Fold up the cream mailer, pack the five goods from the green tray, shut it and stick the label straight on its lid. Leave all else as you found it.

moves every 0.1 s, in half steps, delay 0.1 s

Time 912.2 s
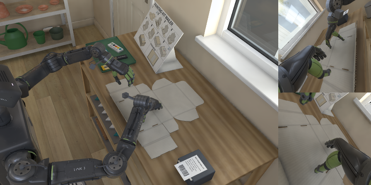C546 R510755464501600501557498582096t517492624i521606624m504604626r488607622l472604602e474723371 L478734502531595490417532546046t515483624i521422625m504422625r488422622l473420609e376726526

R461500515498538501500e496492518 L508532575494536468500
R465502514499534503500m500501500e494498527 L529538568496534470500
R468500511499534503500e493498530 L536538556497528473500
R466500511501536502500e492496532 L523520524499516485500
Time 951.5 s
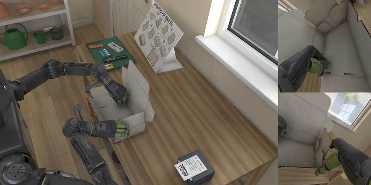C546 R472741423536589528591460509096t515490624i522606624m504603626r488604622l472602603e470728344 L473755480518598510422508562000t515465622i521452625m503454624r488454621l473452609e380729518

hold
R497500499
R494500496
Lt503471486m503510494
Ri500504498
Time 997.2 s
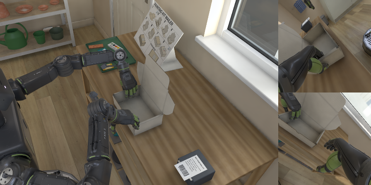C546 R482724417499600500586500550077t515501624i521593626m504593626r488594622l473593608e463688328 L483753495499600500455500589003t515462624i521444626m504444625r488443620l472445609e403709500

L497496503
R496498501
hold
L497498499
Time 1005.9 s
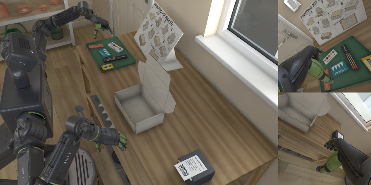C546 R469724393500600499594500533077t515501624i521593626m504593626r488594622l473593608e414711323 L443725600500600500414500449071t515512623i515394624m506456574r490460566l478461560e353708584

hold
hold
hold
hold
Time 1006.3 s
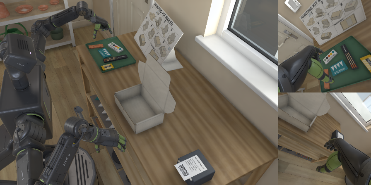C546 R469724392500600499594500533077t515501624i521593626m504593626r488594622l473593608e414711323 L442725600500600500414500449071t515512623i515394624m506456574r490460566l478461560e352708583

hold
hold
hold
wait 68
L500550500t500492502i500504502
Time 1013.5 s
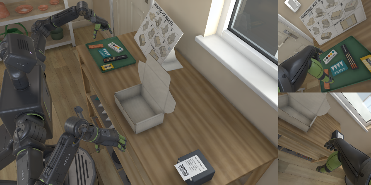C546 R469724392500600500594500533077t515501624i521593626m504593626r488594622l473593608e414711323 L442724600500600500414500449071t515512623i515394624m506456574r490460566l478461560e352708583

L498600501t501484500i500511502
L497618499t500483497i500511501
L499606496t500488494i500513496
L499564496t500495495i500510493
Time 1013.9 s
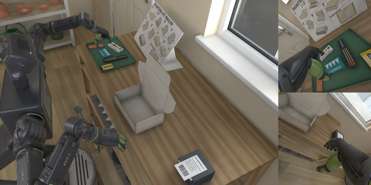C546 R468724392500600500594500533077t515501624i521593626m504593626r488594622l473593608e414711323 L442747599500600500414500449047t515494621i515408625m506456574r490460566l478461560e346714583

Lt500495499i500505501l500500499
L501498497t501486498i501513502m500500497r500500498l500500497
Lt500500499i500501498m500501500r499500500l501500500
L502504499t500504499m500500501r500500501
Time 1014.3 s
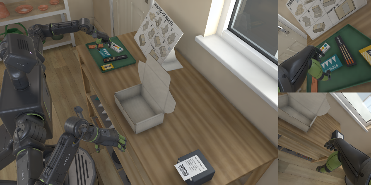C546 R468724392500600500594500533077t515501624i521593626m504593626r488594622l473593608e414711323 L441750599500600500414500449031t516484618i516421624m506456573r490460565l479461558e345714583

L501524497499500503500t498508500
L503544495497500505500t500503500
L503546497
L500536500t499500500
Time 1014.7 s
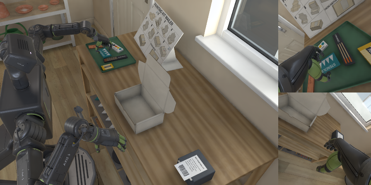C546 R468724392500600500594500533077t515501624i521593626m504593626r488594622l473593608e414711323 L442757598498600499414497449042t515492618i515415619m506456575r490460566l479461560e346714583

L500518500t500501500
L500506500
Li500499500
hold
Lt500497496i500504493
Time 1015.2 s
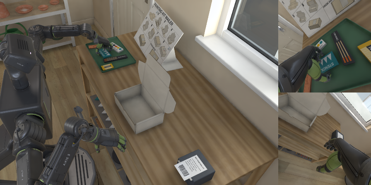C546 R468724392501600500594500533077t515501624i521593626m504593626r488594622l473593608e414711323 L442759598499600499414499449042t515493618i515415619m506456575r490460566l479461560e345714583

L500508500t500495492
L500510500t500495492i500505492
L500508500t501495493i501504494
L500506500t500499502i500502501m500500499r500500499
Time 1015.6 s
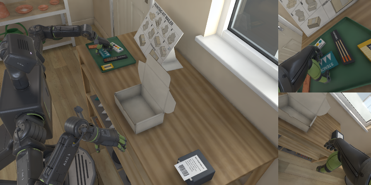C546 R468724392500600500594500533077t515501624i521593626m504593626r488594622l473593608e414711323 L442761599498600499414498449035t515488610i515419610m506456575r490460566l479461560e345715583

L502506499t500498503i500503502m500500497r500500497l500500498
Ll500500497
Lt500497502m500500497r500500497
L500510500i501503500m500500497r500500497l500500497
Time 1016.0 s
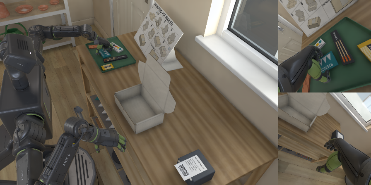C546 R468724392501600500594500533077t515501624i521593626m504593626r488594622l473593608e414711323 L442761598498600499414498449035t515488612i515419612m506456572r490460564l479461558e346714583

hold
L500510500t501497501m500500497r500500497l500499498
hold
L500502500m500500497r499499498l500499498
L498492501
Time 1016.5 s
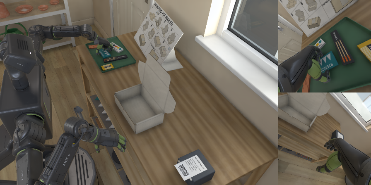C546 R468724392501600500594500533077t515501624i521593626m504593626r488594622l473593608e414711323 L442761598498600499414498449035t514488612i515419612m506456568r491460560l479460555e346714583

L500478500
L500458500500502500500t501497499i500504499r500499499
L504422499500518500500t500498499
L509396489500536500500
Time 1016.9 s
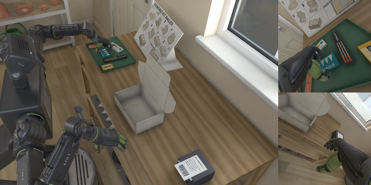C546 R468724392500600499594500533077t515501624i521593626m504593626r488594622l473593608e414711323 L442754599498600499413497451030t516485613i516423611m506456566r490459559l478460553e346714583

L499526498500492500500t500499494i500501496m500500508r500501507l501501506
hold
Lt501499495i501501497
Lt501497498i501505499m500500502
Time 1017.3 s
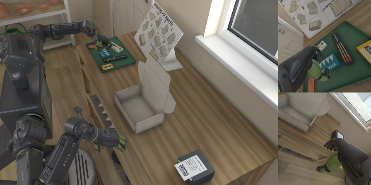C546 R469724392500600499594500533077t515501624i521593626m504593626r488594622l473593608e414711323 L442755598498600499413498450028t516483607i516424608m506456573r490460565l479461559e346714583

Lt501495499r500500501
Li500505500
Lt500496500i500505500
hold
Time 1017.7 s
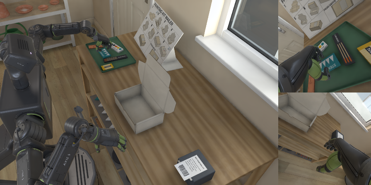C546 R468724392500600500594500533077t515501624i521593626m504593626r488594622l473593608e414711323 L442755598498600499413498450021t517479606i517429607m506456574r490460566l479461559e346714583

Li500504500
Lt501497500i501505500
Lt501497500
Lt501496500i501505500
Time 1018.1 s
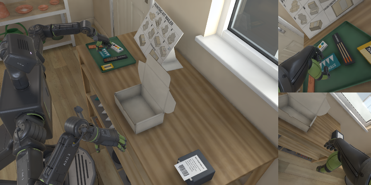C546 R468724392500600500594500533077t515501624i521593626m504593626r488594622l473593608e414711323 L442755598498600499413497450015t517476606i518435607m506457574r490460566l479461559e346714583

Lt500496500i500505500
Lt500496500
Lt500496500i500505500
Lt500496500i500505500
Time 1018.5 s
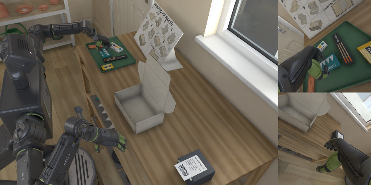C546 R468724392500600500594500533077t515501624i521593626m504593626r488594622l473593608e414711323 L442755598498600499413497450009t517472606i518439608m506457574r490460566l479461559e346714583

Lt500496500
Lt500496500i500505500
Lt500496500i500505500
Lt500496500i501505500
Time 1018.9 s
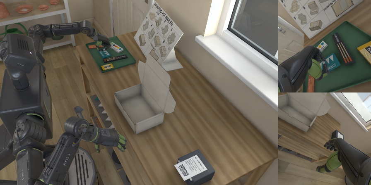C546 R468724392500600500594500533077t515501624i521593626m504593626r488594622l473593608e414711323 L442755598498600499413497450002t517467607i519444608m506457574r490460566l479461559e346714583

Lt500496500
hold
Lt500500502i499498503
Lt500510511i496485513
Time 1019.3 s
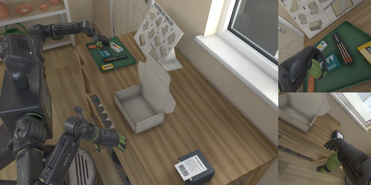C546 R468724392500600500594500533077t515501624i521593626m504593626r488594622l473593608e414711323 L442755598498600499413497450000t517463607i519449608m506457574r490460566l479461559e346714583

Lt500527518i495464518
Lt498539515i496456512
Lt498537506i498462502
Lt499525499i501480498
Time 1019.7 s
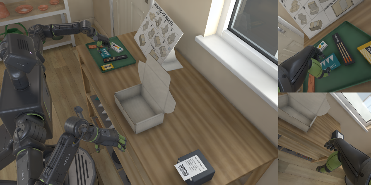C546 R468724392500600500594500533077t515501624i521593626m504593626r488594622l473593608e414711323 L442755598498600499413497450046t516493625i514409626m506457574r490460566l479461559e346714583

Lt499513498i501491498
hold
hold
hold
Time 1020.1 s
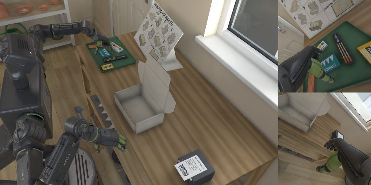C546 R468724392500600500594500533077t515501624i521593626m504593626r488594622l473593608e414711323 L442755598498600499413497450070t515512623i515397624m506457574r490460566l479461559e346714583

Lt500497501i500503501
Lt500485501i500512500
Lt500485501i500511500
Lt500488500i500509499
Lt500498500i500501500
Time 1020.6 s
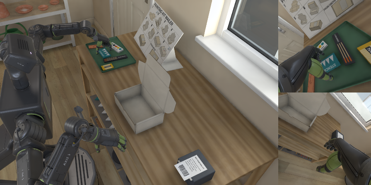C546 R468724392500600500594500533077t515501624i521593626m504593626r488594622l473593608e414711323 L442755598498600499413497450052t515500625i515409626m506457574r490460566l479461559e346714583

Lt500493500i500507500m500500497r500500498l500500498
Lt500498500i500501500m500500501r499500500l500501500
Lm500500501r500500501l500500501
Lr500500501
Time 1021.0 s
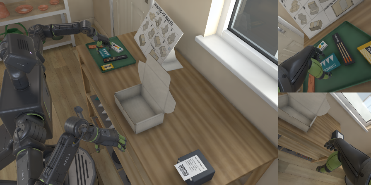C546 R468724392500600500594500533077t515501624i521593626m504593626r488594622l473593608e414711323 L442755598498600499413497450044t515494624i515413625m506457574r490460566l479461559e346714583

L499506503502500499500
L499516504503500497500
L499518504
L500514500
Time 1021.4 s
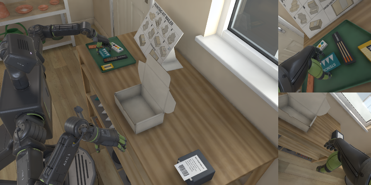C546 R468724392500600500594500533077t515501624i521593626m504593626r488594622l473593608e414711323 L441757599499600500413499450045t515494624i515412625m506457575r490460566l479461560e345714583

L500508500499498498500
hold
L500506500
hold
Lt500497500i500504500
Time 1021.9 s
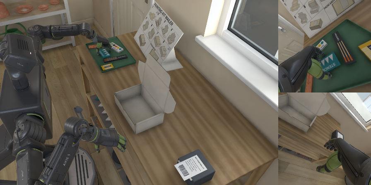C546 R468724392501600500594500533077t515501624i521593626m504593626r488594622l473593608e414711323 L441758599500600500414500450045t515494624i515412625m506457575r490460566l479461560e344715582

Lt500495500i500506500
hold
Li500506500
Lt500495500i500506500
hold
Li500506500
Lt500495500
Li500505500
Lt501500500i501505500
Lt501497500i501503500
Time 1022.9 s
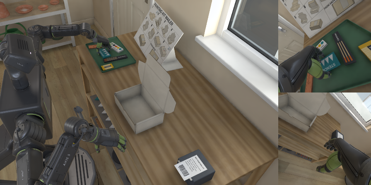C546 R468724392501600500594500533077t515501624i521593626m504593626r488594622l473593608e414711323 L442758599501600500414501450037t515490624i515419625m506457575r490460566l479461560e344715582

Lt500493500i501507500m500500498r500500498l500500498
Lt500488499i501511499m500500497r500500497
Lt500488499i501512499m500500497l501500497
Lt501487499i502513499m500500497r500500497
Lm500500497r500500497l501499497
Lm500500497
L501500497m500500497r500500497l500500498
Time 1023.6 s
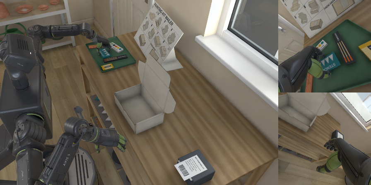C546 R468724392501600500594500533077t515501624i521593626m504593626r488594622l473593608e414711323 L441758599501600500414501449035t515488624i515421625m506456570r490460562l479460556e344715582

L501492497m500500497r500500497l500500498
L501472497501504502500
L501448497501506502500i500512498m500500497r500499497l500499498
L503420491500522500500t500492500i500508499r500499499
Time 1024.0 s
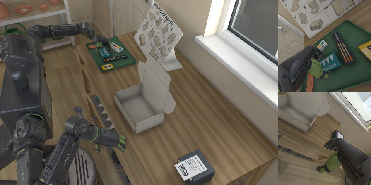C546 R469724392500600499594500533077t515501624i521593626m504593626r488594622l473593608e414711323 L441755599500600500413500450033t515487624i516423625m506456567r490460559l479460554e344714582

L506398481500542500500t500494500i500505500m500499499r500498499
L516416448500554500500t499502501i499498502m500500505r500500505l500501504
L499542509500480500500t499498500i499501501m500500510r500501508l500502507
L491572537t499497501i499502501
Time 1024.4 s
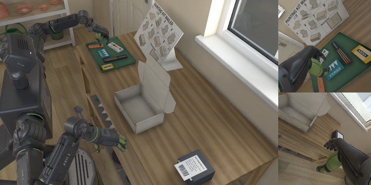C546 R468724392501600500594500533077t515501624i521593626m504593626r488594622l473593608e414710323 L444738593501600501403501474018t515477624i516432625m506456567r490459560l478460554e347713583

Li500505500
Lt500495500i500506500
Lt500494500i500507500
Lt500494500i500506500
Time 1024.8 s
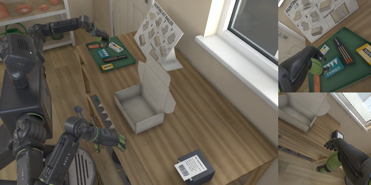C546 R468724392501600500594500533077t515501624i521593626m504593626r488594622l473593608e414711323 L442746598500600500410500457011t515473625i515437626m506456574r490460566l478461559e346714583

Lt500495500i501506500
Lt500495500i501507500
Lt500494500i501506500
Li501506499
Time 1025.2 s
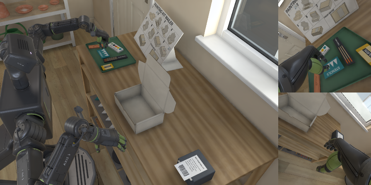C546 R468724392500600500594500533077t515501624i521593626m504593626r488594622l473593608e414711323 L442747598500600500410500457001t515466625i516444626m506456575r490460566l478461559e346714583

Lt500503500i499498500
Lt500517500i498477500
Lt500529499i498469500
Lt500527499i499469499
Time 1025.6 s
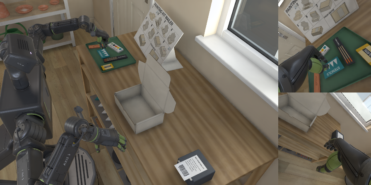C546 R468724392500600500594500533077t515501624i521593626m504593626r488594622l473593608e414711323 L442747598500600500410500457011t515472625i515436627m506456575r490460566l478461559e346714583

hold
hold
hold
hold
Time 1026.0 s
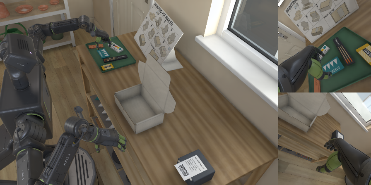C546 R468724392500600500594500533077t515501624i521593626m504593626r488594622l473593608e414711323 L442747598500600500410500457045t515494624i515412625m506456575r490460566l478461559e346714583

hold
hold
L500502500
L496514499500498500500
L493526498500496500500
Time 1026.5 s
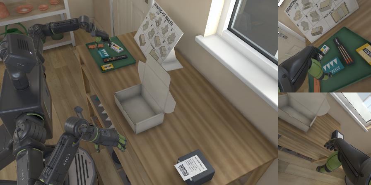C546 R468724392500600500594500533077t515501624i521593626m504593626r488594622l473593608e414711323 L442747598500600500410500457046t515495624i515412625m506456575r490460566l478461559e345714583

L493536498500494500500
L497538499
L499536498
L500528500
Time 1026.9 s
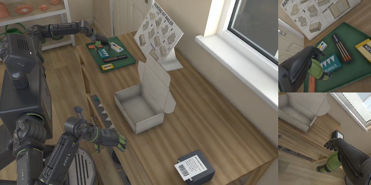C546 R468724392500600500594500533077t515501624i521593626m504593626r488594622l473593608e414711323 L440756598500600500411500454046t515495624i515412625m506456575r490460566l478461559e343715582

L501516502
hold
hold
Lt500493500i500505500
hold
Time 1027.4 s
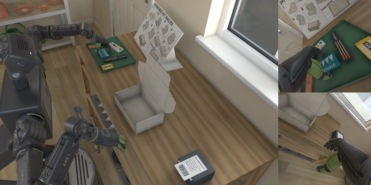C546 R468724392501600500594500533077t515501624i521593626m504593626r488594622l473593608e414711323 L440758598500600500411500454046t515495624i515412625m506456575r490460566l478461559e343715582

Li500505500
Lt500495500i500506500
hold
Lt500496500i500505500
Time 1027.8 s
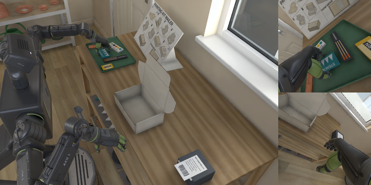C546 R468724392501600500594500533077t515501624i521593626m504593626r488594622l473593608e414711323 L440758598500600500411500454038t515489624i515416625m506456575r490460566l478461559e343715582

Lt500499500i500502500
Lt501497500i501505500m500500498r500500499l501500499
Lm500500497r500500497l501499498
L502504499t500496500m500500497l501500497
L502506499i501505500m500500497r500500497
L500510500m500500497r500499498l500500498
L500512500
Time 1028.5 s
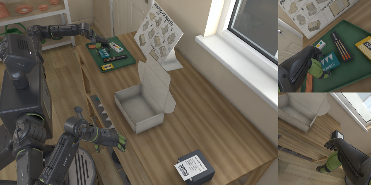C546 R468724392501600500594500533077t515501624i521593626m504593626r488594622l473593608e414711323 L441758598500600500411501454036t515487624i515418625m506456571r490460562l479461557e343715582

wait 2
L500508500
L500504500
L500500500
L500496500
L500494500
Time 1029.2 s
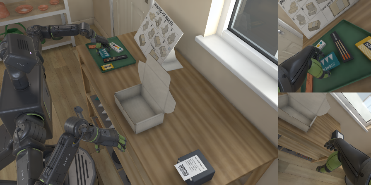C546 R468724392500600500594500533077t515501624i521593626m504593626r488594622l473593608e414711323 L440758598500600500411500454035t515487624i515418625m506456569r490459561l479461556e343715582

L500492500
L500492500
L500492500
hold
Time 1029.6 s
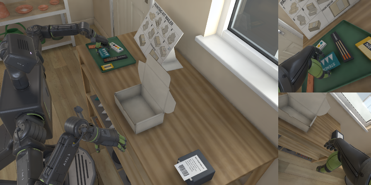C546 R468724392500600500594500533077t515501624i521593626m504593626r488594622l473593608e414711323 L440757598500600500411500454035t515487624i516418625m506456569r490459561l479461556e343715582

Lt501495500i499504500m500500499r499500499l500499499
L502498499
hold
hold
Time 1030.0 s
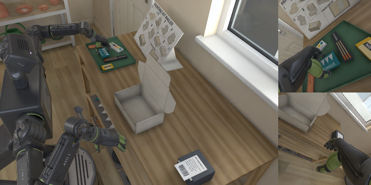C546 R468724392501600500594500533077t515501624i521593626m504593626r488594622l473593608e414711323 L440756598500600500411500454035t515487624i514418625m506456568r490459561l478460555e343715582

hold
L502498499
L504498499
hold
L502500499
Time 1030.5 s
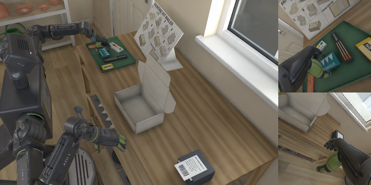C546 R468724392500600500594500533077t515501624i521593626m504593626r488594622l473593608e414711323 L441756598500600500411500454035t516487624i514418625m506456568r490459560l478460555e343715582

hold
hold
L502486499
L502468499500502500500
L502442499500512500500
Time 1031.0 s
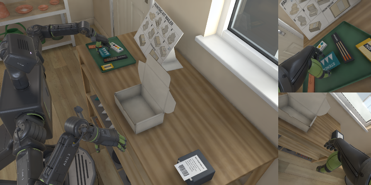C546 R468724392500600500594500533077t515501624i521593626m504593626r488594622l473593608e414711323 L441754598500600500411500454035t516487624i514418625m506456568r490459560l478460555e343714582

L502422493500524500500
L514416466500540500500t499496500i501505500
L528426432500554500500
L540452404500556500500
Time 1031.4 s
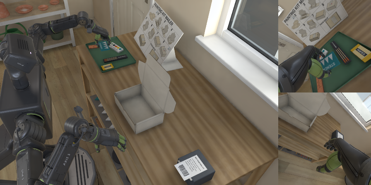C546 R468724392501600499594500533077t515501624i521593626m504593626r488594622l473593608e414711323 L444737591501600500402501482035t515487624i515418625m506456568r490459560l478460555e348712583

L543480389500552500500
L543498382500548500500t500496500i500504500e545482502
L540500381500546500500t500496500i500504500e551480502
L489498531500488500500i500505500m500500506r500501506l501501505e487504500
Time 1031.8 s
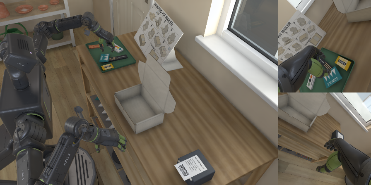C546 R469724392500600499594500533077t515501624i521593626m504593626r488594622l473593608e414710323 L452734569501600501401500515027t515482624i515424625m506456568r490459560l478460555e356710584

Lt500496500i500505500e464516499
Lt500496500i500505500
Lt500496500i500505500
Lt500496500i500505500
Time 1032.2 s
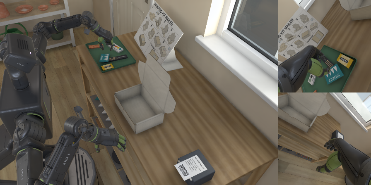C546 R468724392501600499594500533077t515501624i521593626m504593626r488594622l473593608e414711323 L449734576500600500400500506019t515477624i515430625m506456574r490460566l479461560e354710584

Lt500496500i500505500
Lt500495500i500505500
Lt500495500i500505500
Lt500495500i500505500
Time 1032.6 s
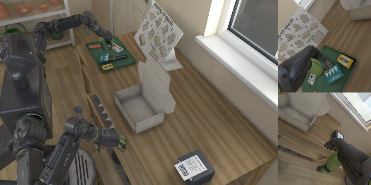C546 R469724392500600500594500533077t515501624i521593626m504593626r488594622l473593608e414711323 L449734576500600501400500505011t515472625i515436626m506456574r490460566l479461560e354710584

L500498500t500495500i500506500
Lt500495500i500506500
Lt500495500i501506500
Lt500495500i501506500
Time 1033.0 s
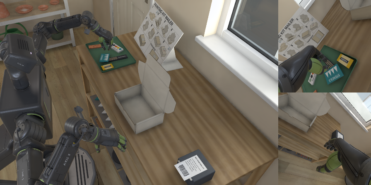C546 R469724392500600500594500533077t515501624i521593626m504593626r488594622l473593608e414711323 L449734576500600501400500505001t515466625i516443626m506456574r490460566l479461560e354710584

Lt500495500i501506500
Lt500495500i501507499
Lt500499500i500500501m500500501
Lt499512503i499486503m499499514
